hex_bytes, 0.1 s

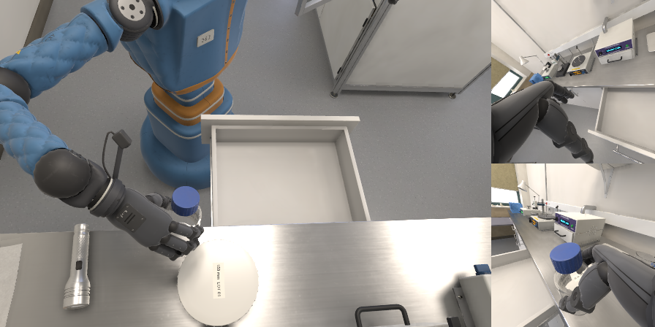R -54 573 164, 47 85 24, 63 -13 -77, 60, tips 16 8 124, 27 83 125, 6 87 125, -16 83 121. L 253 299 534, 0 100 0, -75 0 66, 96, tips 17 13 122, 29 -106 123, 6 -107 125, -18 -107 121. Camera 1604, 10 89 45, 99 -11 0

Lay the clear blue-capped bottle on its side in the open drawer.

8D983489C80A742760859800800800800800800800800800800800800800800800800800800000800800800800800800800800800800800800
